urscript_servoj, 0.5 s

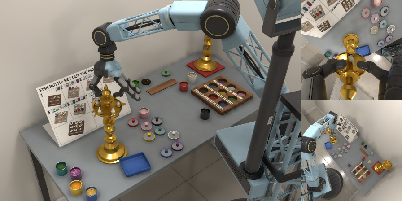R joints -66 32 -16 85 18 68 155, 438 611 305, -14 5 -99, -34 -94 0, 26, tips 0 -25 158, 30 122 159, 0 23 160, -30 122 160. Torso joints 458. Base. Camera -792 842 1284, 74 -25 -63, -32 -95 0
servoj([-1.1527, 0.5589, -0.2819, 1.4798, 0.3121, 1.1897, 2.6987])
rq_move(212)
set_thumb([0.000, -0.025, 0.158])
set_index([0.030, 0.122, 0.159])
set_middle([0.000, 0.023, 0.160])
set_ring([-0.030, 0.122, 0.160])
set_torso([0.458])
set_base([0.000, 0.000, 0.0000])

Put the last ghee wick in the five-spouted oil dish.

servoj([-1.1555, 0.5646, -0.2794, 1.4917, 0.3149, 1.1721, 2.6985])
rq_move(211)
set_thumb([0.000, -0.026, 0.158])
set_index([0.030, 0.126, 0.155])
set_ring([-0.030, 0.124, 0.157])
